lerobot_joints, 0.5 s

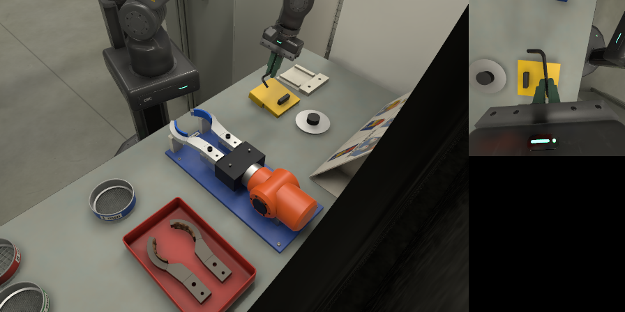R joints -51 35 95 -6 62 -61, 385 264 115, -5 -22 -97, -90 -42 14, 5. Torso joints 436. Base. Camera 1059 -277 723, -55 34 -76, 51 86 2
{"j1.pos": -51.0, "j2.pos": 34.9, "j3.pos": 95.1, "j4.pos": -6.3, "j5.pos": 61.7, "j6.pos": -61.1, "grip.pos": 5, "t1.pos": 436.4, "forward.pos": 0.0, "left.pos": 0.0, "turn_left.pos": 0.0}

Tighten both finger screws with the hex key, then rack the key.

{"j1.pos": -59.6, "j2.pos": 34.1, "j3.pos": 100.4, "j4.pos": -11.7, "j5.pos": 47.6, "j6.pos": -46.5, "grip.pos": 4, "t1.pos": 436.5, "forward.pos": 0.0, "left.pos": 0.0, "turn_left.pos": 0.0}
